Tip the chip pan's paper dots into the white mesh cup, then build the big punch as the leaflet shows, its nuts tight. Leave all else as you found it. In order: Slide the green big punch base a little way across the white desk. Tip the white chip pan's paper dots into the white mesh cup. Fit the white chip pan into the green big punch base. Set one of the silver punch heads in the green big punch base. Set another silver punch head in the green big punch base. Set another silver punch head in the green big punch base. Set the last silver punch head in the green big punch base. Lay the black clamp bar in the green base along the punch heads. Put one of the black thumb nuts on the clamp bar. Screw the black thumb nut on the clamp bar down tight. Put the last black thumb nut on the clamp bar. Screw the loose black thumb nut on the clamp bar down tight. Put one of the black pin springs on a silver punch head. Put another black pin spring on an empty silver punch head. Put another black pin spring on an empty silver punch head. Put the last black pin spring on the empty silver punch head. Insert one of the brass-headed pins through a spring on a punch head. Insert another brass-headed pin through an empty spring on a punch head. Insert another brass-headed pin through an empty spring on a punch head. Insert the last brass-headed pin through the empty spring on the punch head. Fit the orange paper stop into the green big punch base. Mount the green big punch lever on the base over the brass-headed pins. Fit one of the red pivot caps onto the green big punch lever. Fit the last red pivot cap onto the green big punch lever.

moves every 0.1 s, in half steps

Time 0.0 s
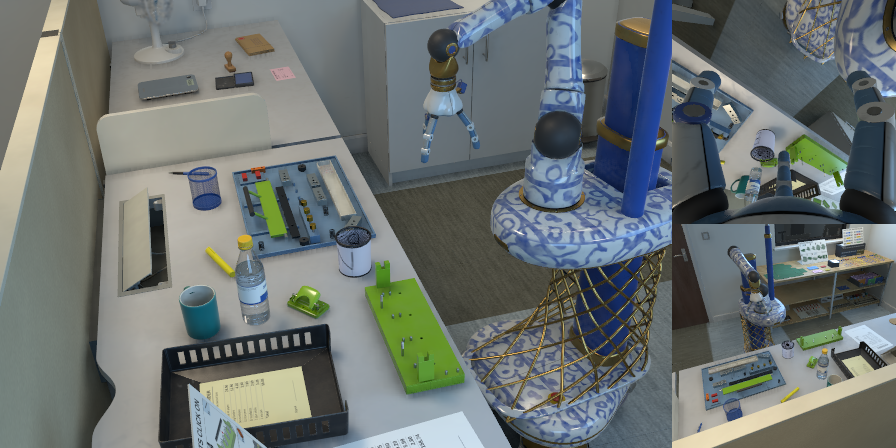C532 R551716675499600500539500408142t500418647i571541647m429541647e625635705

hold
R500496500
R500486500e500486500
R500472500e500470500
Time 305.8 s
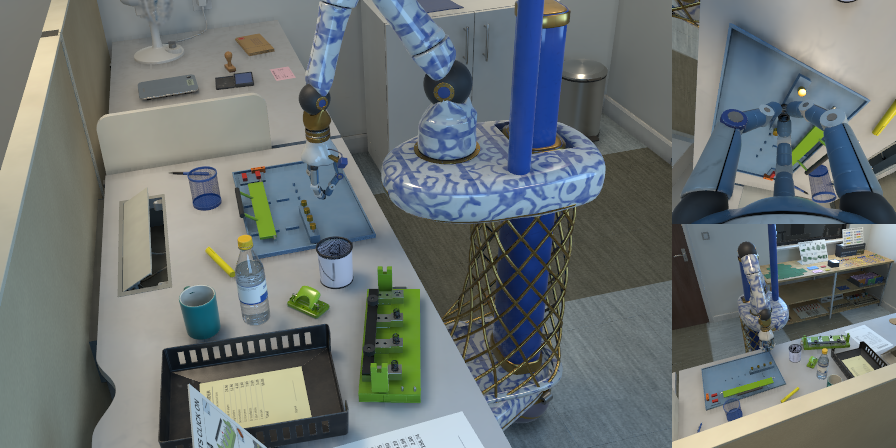C532 R476740666500600501401500484009t500488647i511506646m488507647e508604678

R536500390499464498500m507496497
R535500388500464500500
R536500387500464500500
R538500389497464500500t500504498i495498498m506496497e497506448
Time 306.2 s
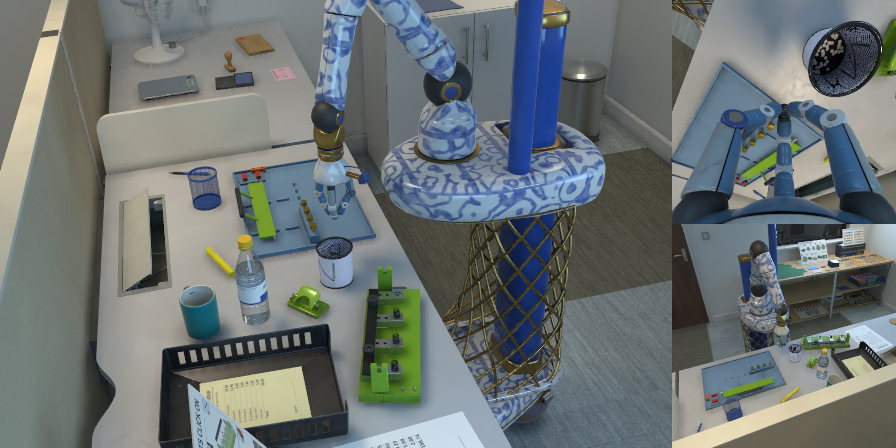C532 R485740639499600501411500455009t500488647i511506646m488507648e508603663

R540500389497464500500e495510449
R543500392499464498500
R548500393499462498500m507496497
R552500398497464500500m506496497
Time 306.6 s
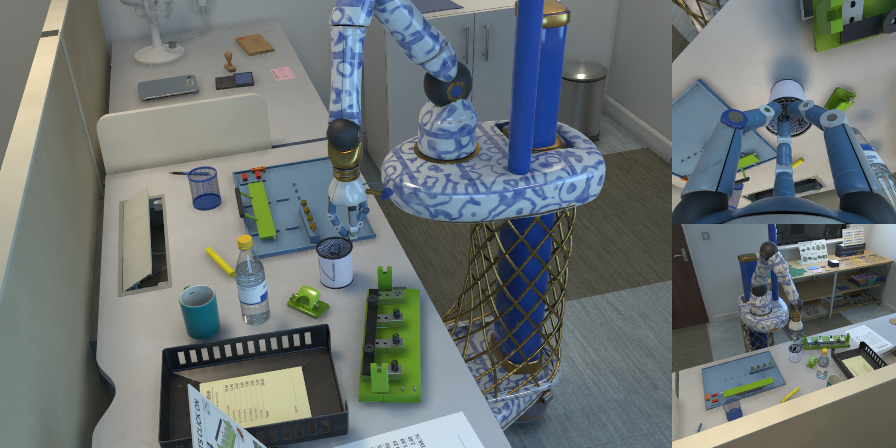C532 R494740615500600501426501432009t500488647i511506646m488507648e508606651

R559500400498464501500
R569500408498462501500i494497497m507496496
R578502416499462498500i495497497
R571512434499470498500m506497497
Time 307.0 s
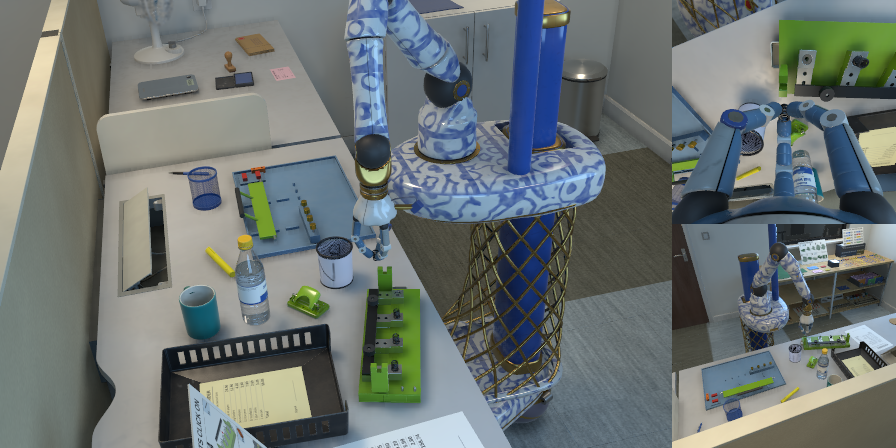C532 R509741595499600501448500415009t500488647i511506646m488507648e511608638

R560528449499476498500i495498498
R536550468498486501500
R516564488498494501500
R505554496
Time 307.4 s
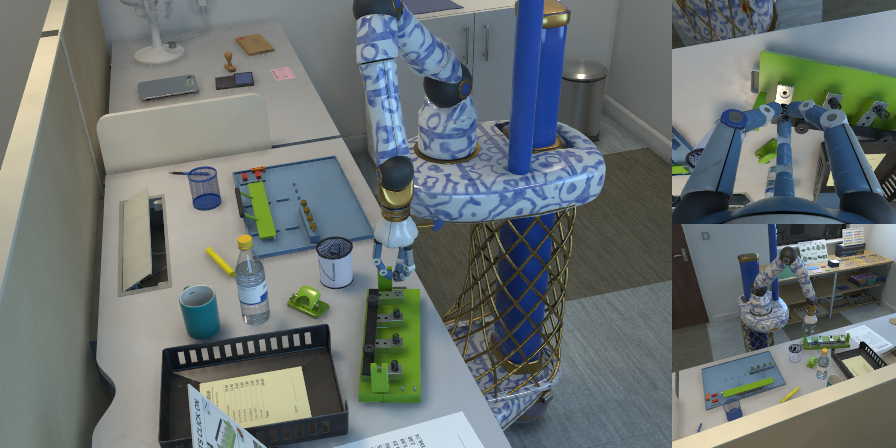C532 R518750588499600501458500409009t500488647i511506646m488507648e513615625

R500536500t500505498i494497497m507496497
R498518501
Rt500504498i495497497
Rm506496497
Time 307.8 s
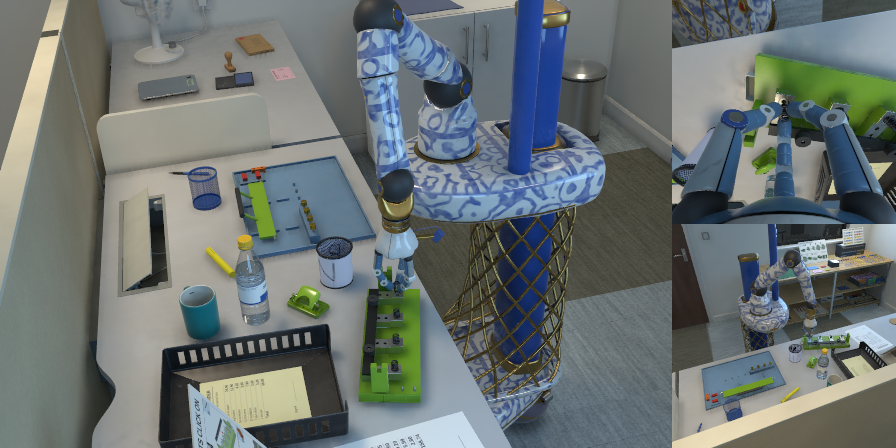C532 R518756588500600500458500409009t500489647i511506646m488507648e513618621

hold
hold
Ri496498498
hold
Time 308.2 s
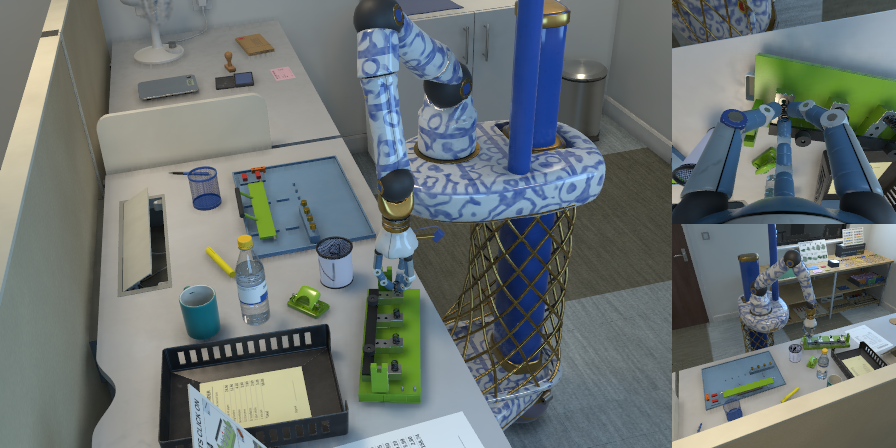C532 R518755588499600500458500409009t500488647i511506646m488507648e513618621

hold
R503502500500500510500
R506506501498500521500e578490458
R510506500497498527500
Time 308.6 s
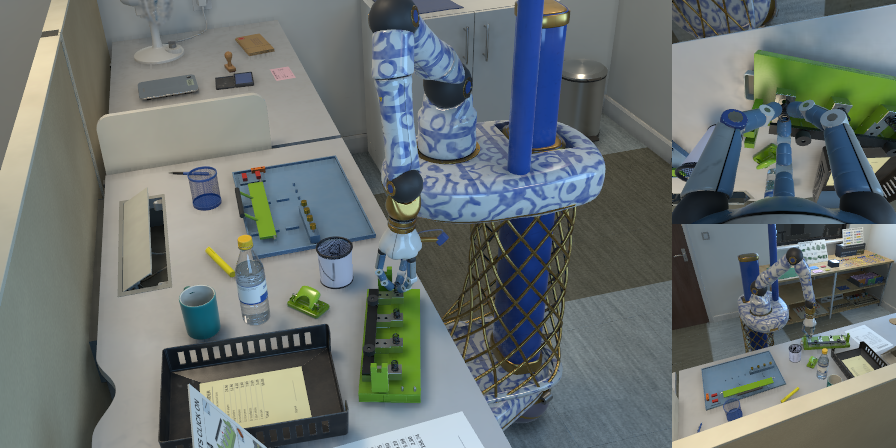C532 R518757588490600499458495409009t500488647i511506646m488507648e520617617

R506504501498498524500i495497497m507496496
R502504499497500517500t500505498i494497497m508496496
R502504499
R500504500t500504498i495498498m507496497
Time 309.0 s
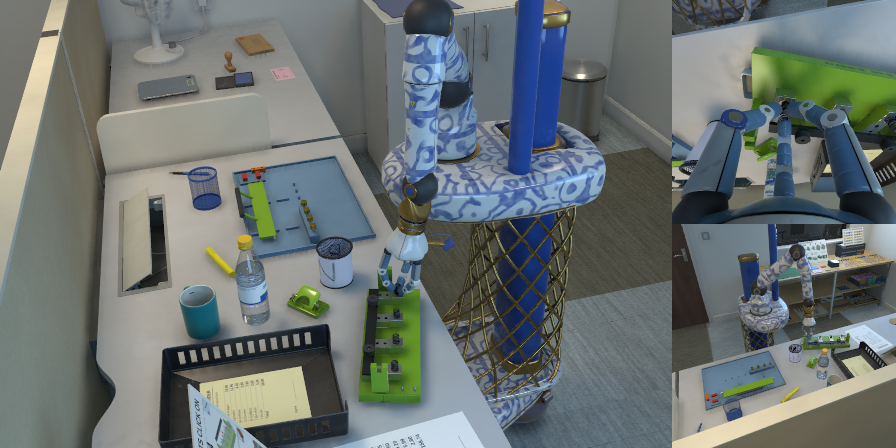C532 R518758588481598498459490409009t500488647i511506646m488507648e536617610

R500504500501500502500i496498498m506497497
R503502500
R504502499500500500500m506496497
R503502500499500496500
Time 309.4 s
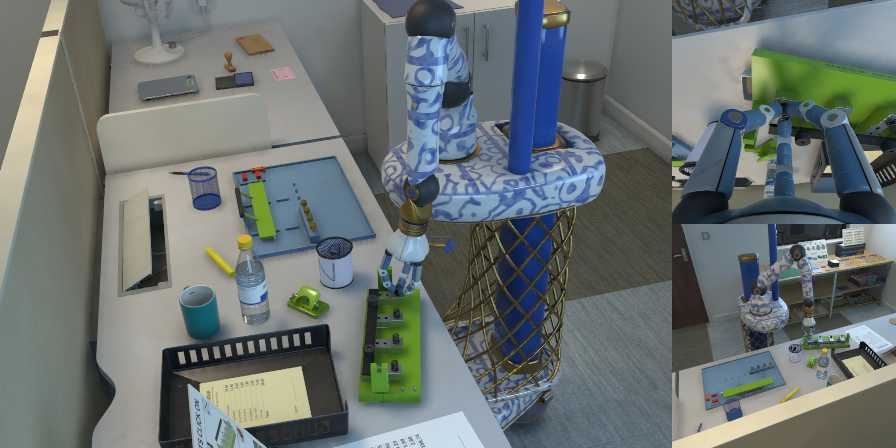C532 R519758588481598498459491409009t500488647i511507646m488507648e537618609

R503502500500500490500
R497502502503500480500
R493502500503500473500
R492502499502500476500
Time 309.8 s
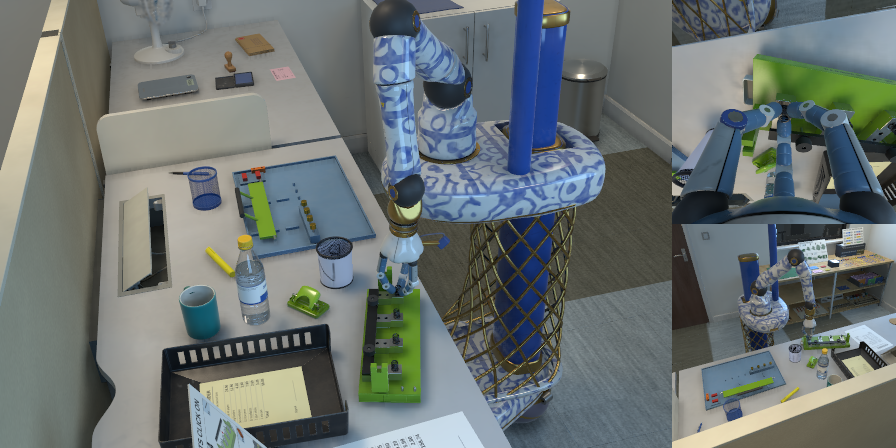C532 R519759588492600500458497409009t500488647i511507646m488507648e521619615

R494502499501500484500i495497498m507497497
Ri496497498
R498500501499500496500
hold
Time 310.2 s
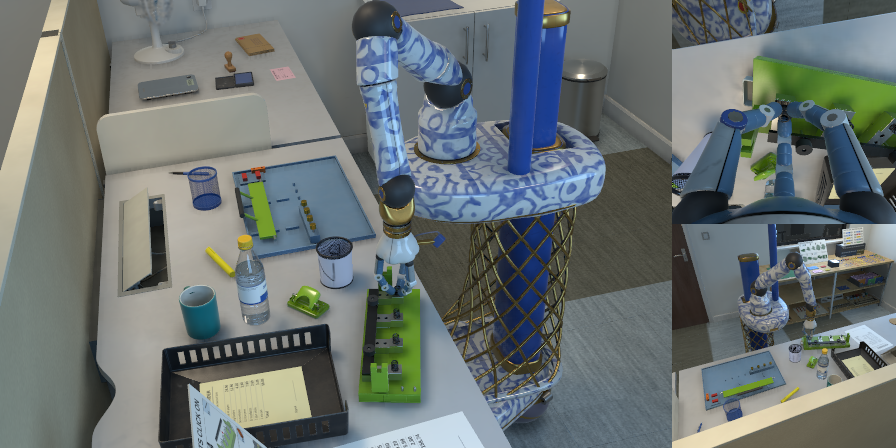C532 R518759588500600500458500409009t500488647i511506646m488508648e512621619

hold
hold
Rt500502499i498499499m504498498
Rt500501500i499500500m501500500
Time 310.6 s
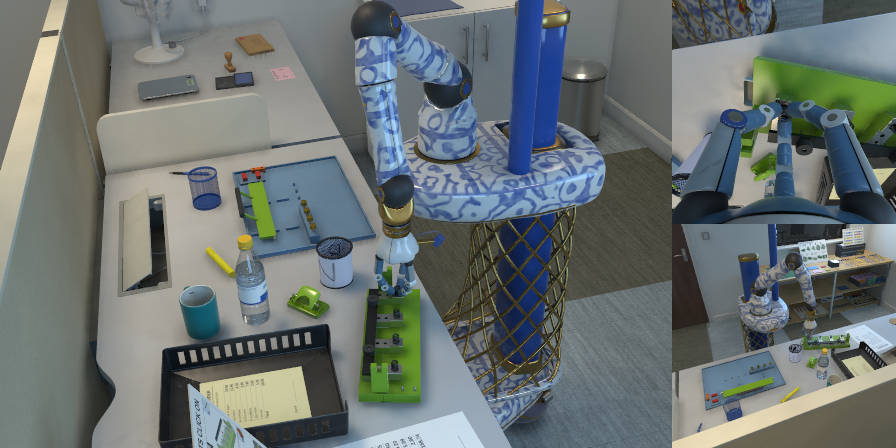C532 R518759588500600500458500409010t500488647i511507646m488508648e512621619

Rt500499500i501500500m499500500
Rt500498500i501501500m498501500
Rt500498500i502501500
Rt500497500i503502500m498501500
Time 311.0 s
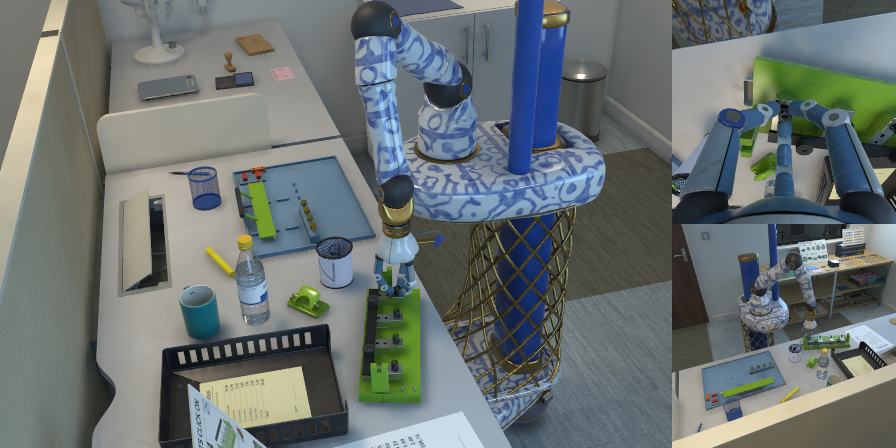C532 R518759588500600500458500409014t500486647i513508646m486509648e512621619

Rt500493500i507504500m494503500
Ri505503500m495503499
Rt500495500m497502499
Rm499500499
hold
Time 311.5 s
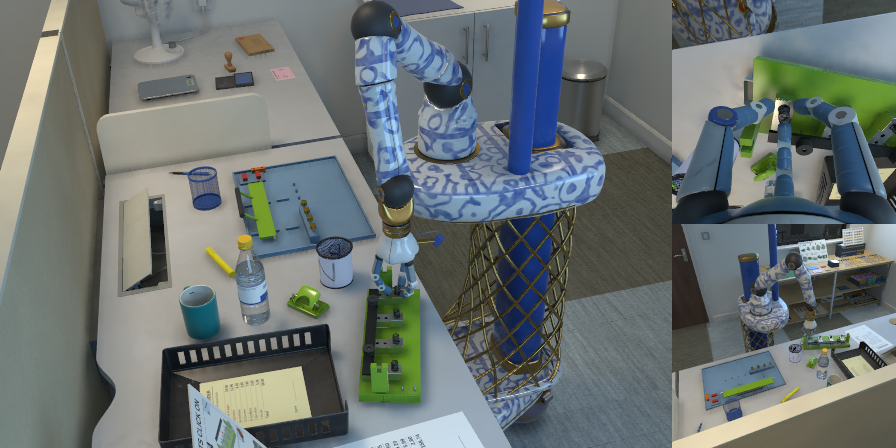C532 R518759588500600500458500409026t500479647i518511647m482511647e512621619

hold
R500498500
R500492500
R500484500
R501474502
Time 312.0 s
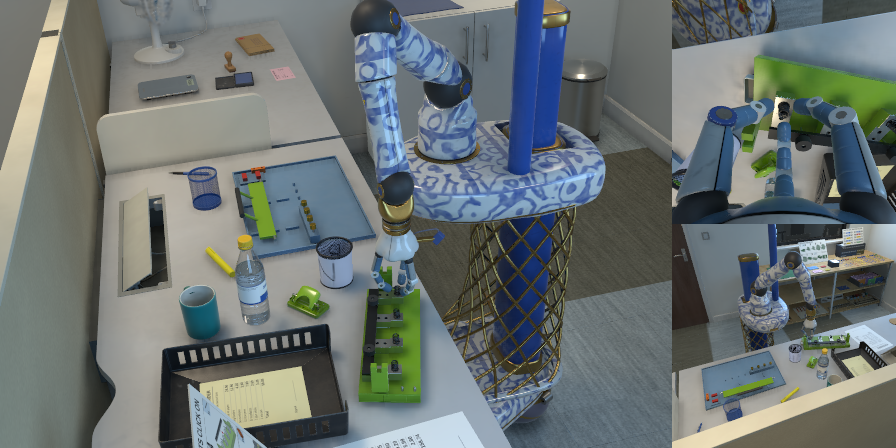C532 R518756588500600500458500409026t500479647i518511647m482511647e512620621

R501474502
hold
hold
hold
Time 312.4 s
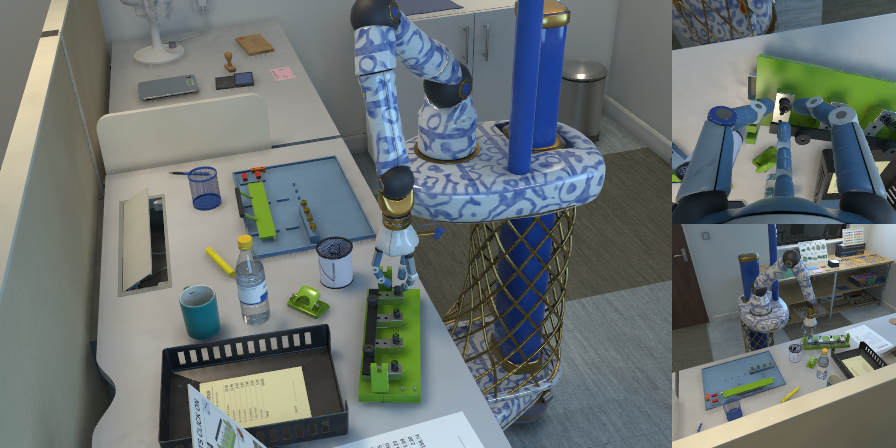C532 R518754588500600500458500409026t500479647i518511647m482511647e512618623

hold
R500482500t500501500m501500500
R498464501t500503500i498499500m502499500
R488446511500504500500t500504498i496497498m504498498
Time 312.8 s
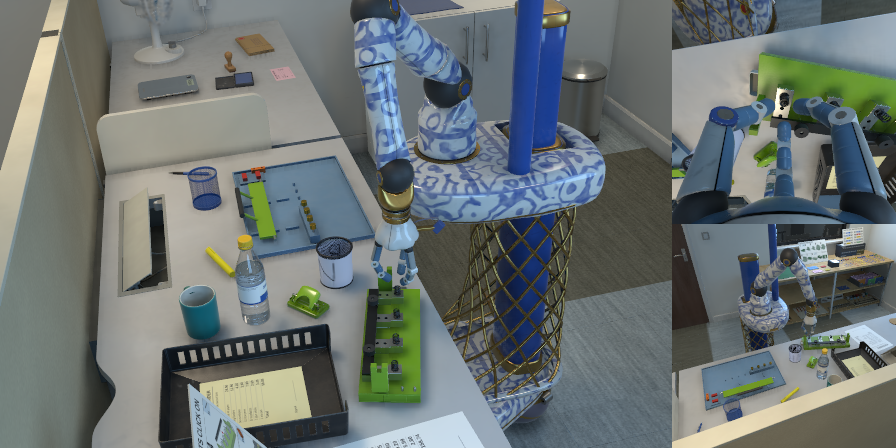C532 R518750588500600500458500409025t500480647i518511647m482510647e512615626

R473440524500508500500t500501500i499499500m501499500
R450456544500516500500
R429478562500522500500t500499501
R422494577502526499500
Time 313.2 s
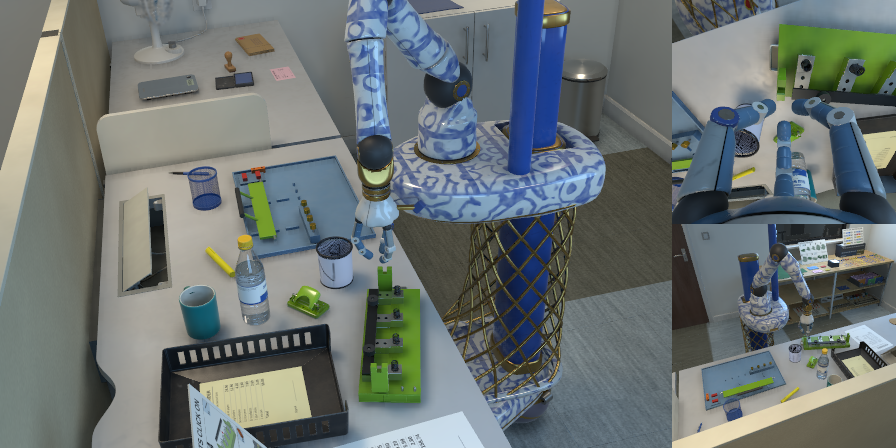C532 R506741599500600500447499415022t500481647i517509646m483510646e510609639

R425498587502526499500
R438500595500526500500
R444500600500528500500
R451500603502528499500e490490564
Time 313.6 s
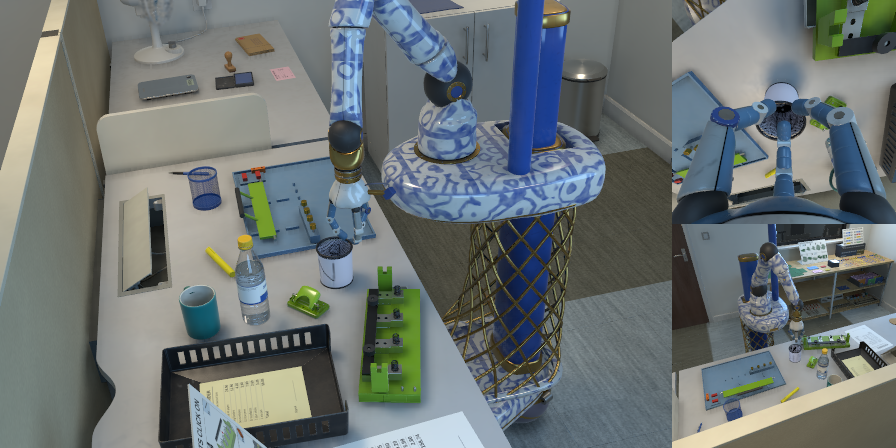C532 R492741619500600499431500428022t500481647i517509646m483510646e507606652

R451498605503528500500e492492568
R451500605501526502500
R451500605500526500500
R444500603500528500500
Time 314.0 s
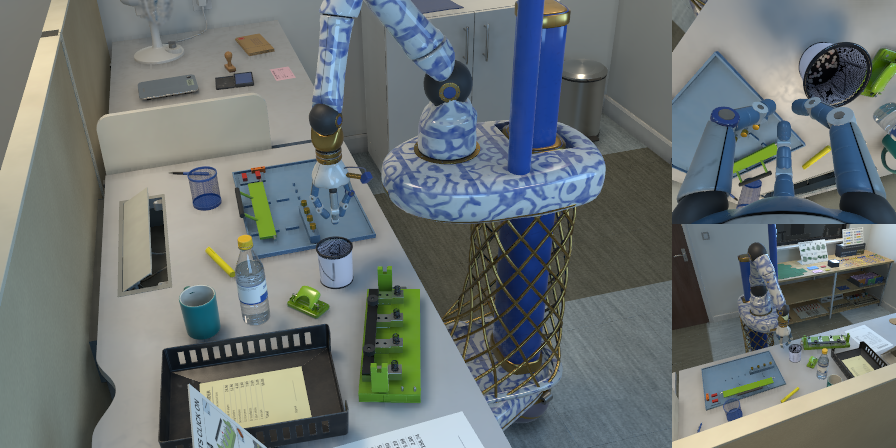C532 R481741642500600499418500443022t500481647i517509646m483510646e506605667

R440500601503528500500
R444506593503524500500
R449514579501522502500
R463532554501516502500
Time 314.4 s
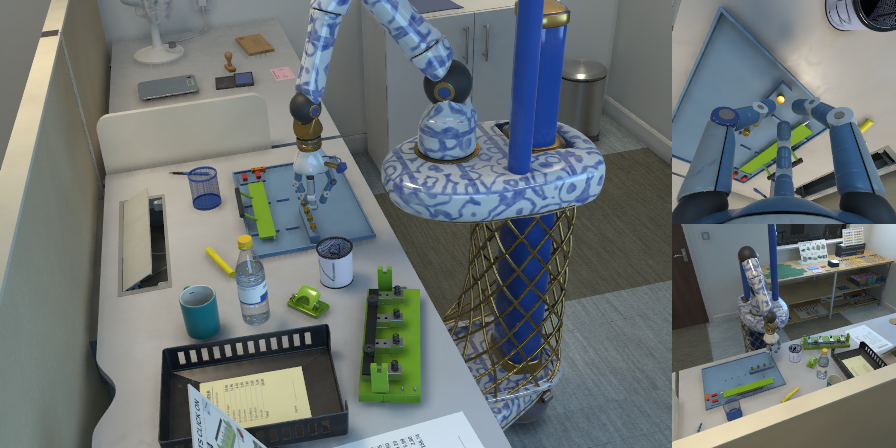C532 R471742659500600500410500457022t500481647i517509646m483510646e503608680

R476548532501510502500
R491546511
R500532503
R502516499
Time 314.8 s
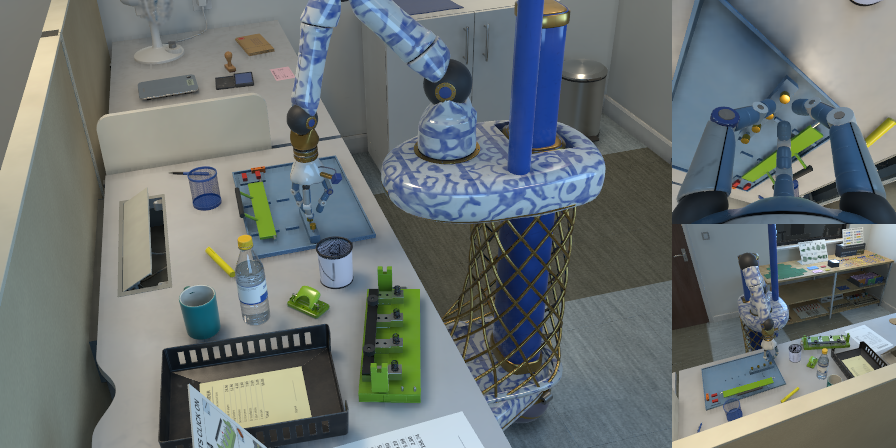C532 R468752663500600500408500461022t500481647i517509646m483510647e496614680

hold
R500500500
hold
hold
R500512500
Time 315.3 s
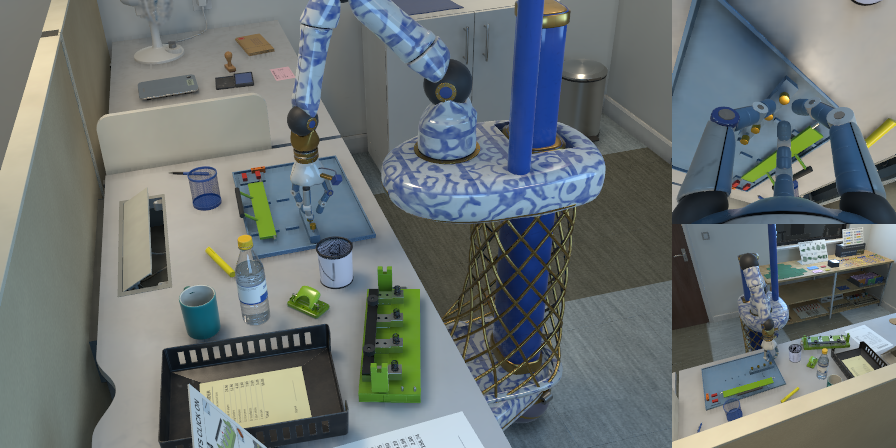C532 R468752663500600500408500461022t500481647i517509646m483510647e495614679

R499524498
R498536497
R497540500
R500534500500500500500
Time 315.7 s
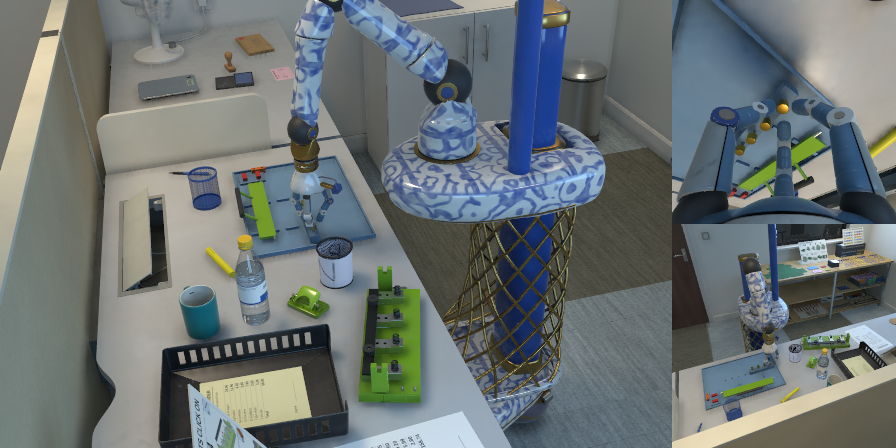C532 R468759663500600500408500461022t500481647i517509646m483510647e490619676

R500522500
R500510500
R500502500
hold
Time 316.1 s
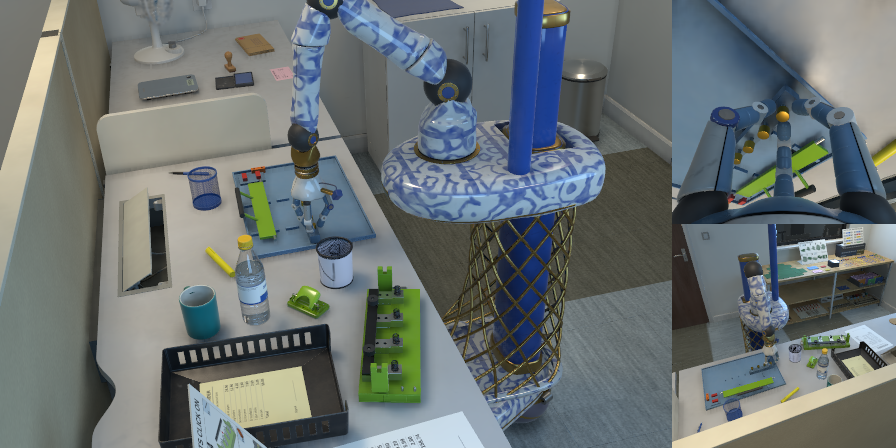C532 R468762663500600500408500460022t500481647i517509646m483510647e488622674

hold
Rt500503500i498499500m502499500
Rt500506500i496498500m504498500
Rm504498500
Rt500506500i496498500m504498500
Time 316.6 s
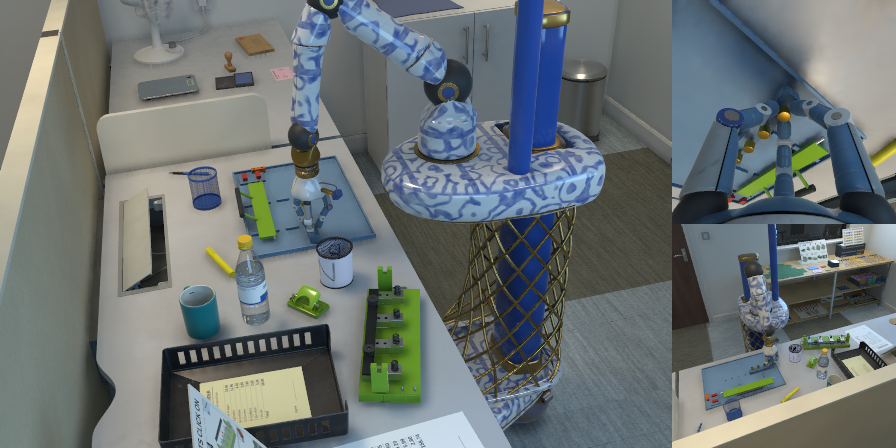C532 R468762663500600500408500460015t500485647i514508647m486508647e488621674

Ri496498500m504497500
Rt500502499i499500499m501499499
Rt500505497i495497497m506496497
Rt500509495i490494494m511493493
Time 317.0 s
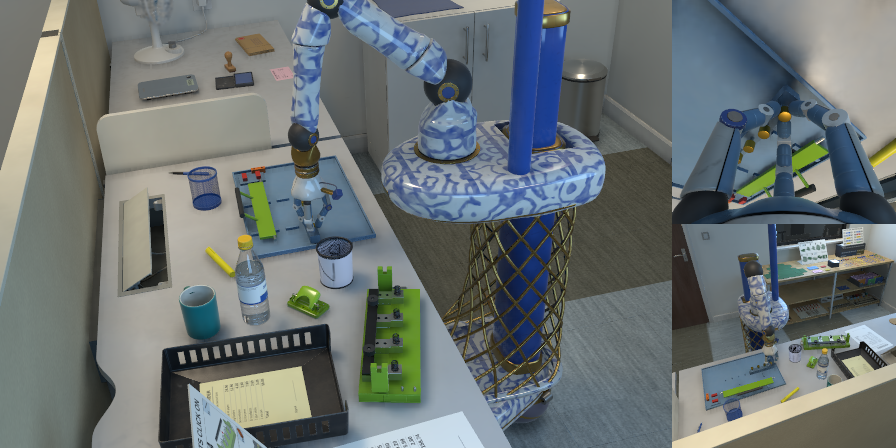C532 R468762663500600500408500460012t500487647i513508646m487508647e488621674

Rt500512494i486492492m515491491
hold
Rm514492492
Ri488493493
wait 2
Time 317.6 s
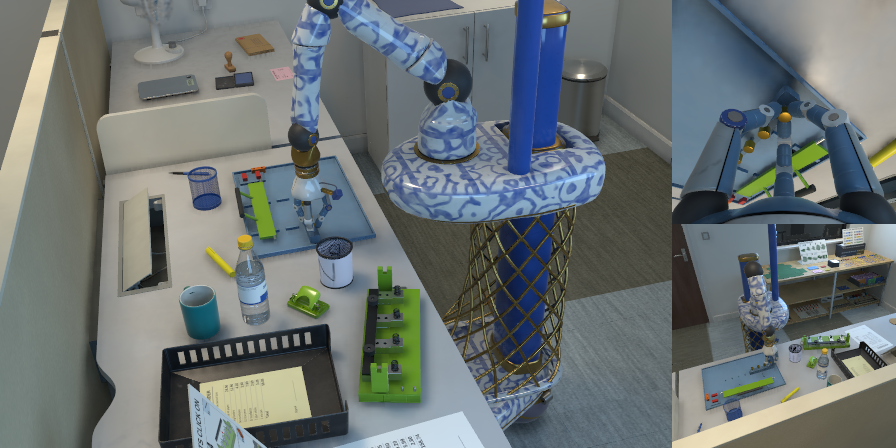C532 R468762663500600500408500460010t500488646i512507646m488507646e488621674

R500494500
R500486500
R500470500
R500458500
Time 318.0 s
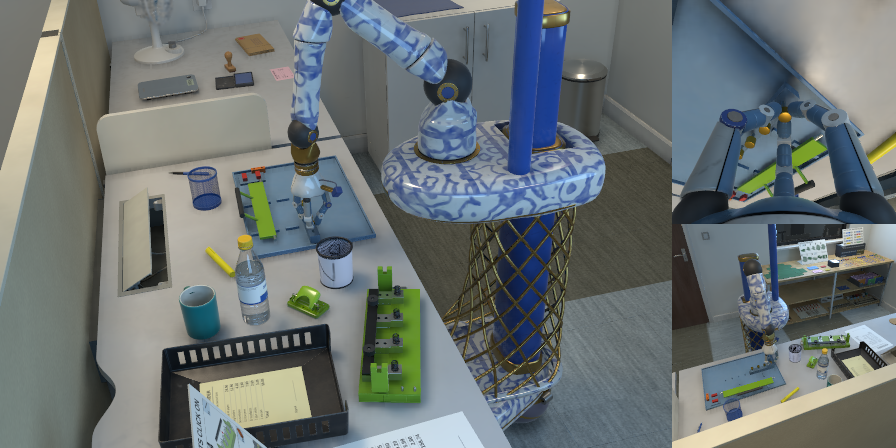C532 R468759663500600500408500461010t500488646i512507646m488507646e490619676

R500458500
R500468500
R500484500
hold
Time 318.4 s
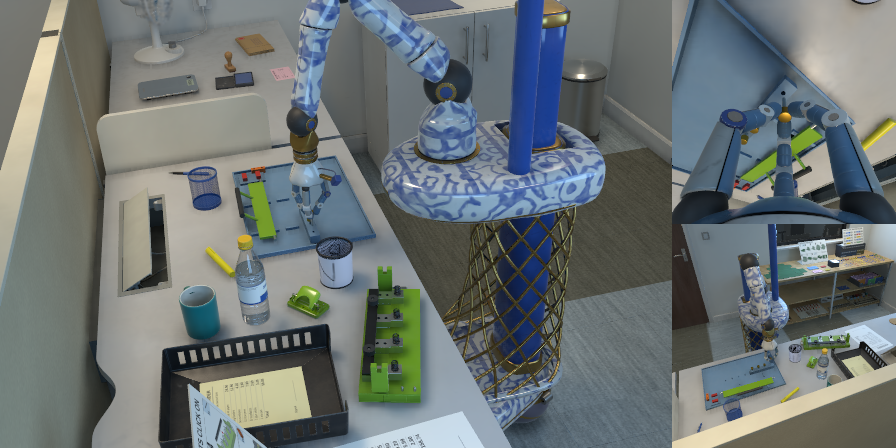C532 R468752663500600500408500460010t500488646i512507646m488507646e495614678

R500500500
hold
hold
R504482492500498500500
R506462481500496500500e526478508
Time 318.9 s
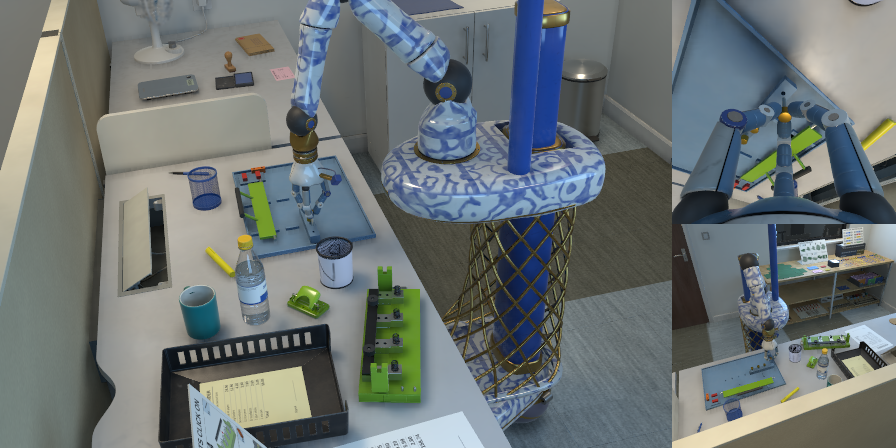C532 R468751662500600500408500460010t500488646i512507646m488507646e496613679

R513442463500492500500
R520432446500486500500
R527446421500480500500
R533468402499478498500
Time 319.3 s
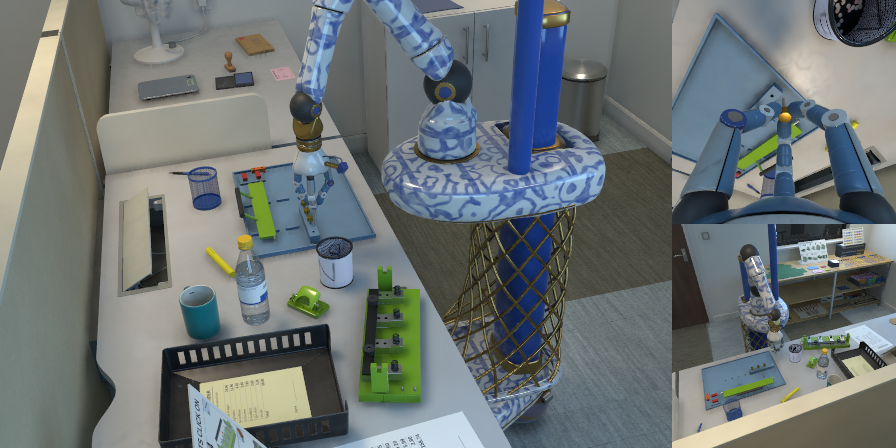C532 R472739651499600500413499451010t500488646i512507646m488507646e505606676

R536488390499476498500
R538496383500472500500
R539500380500472500500
R539500380497472500500
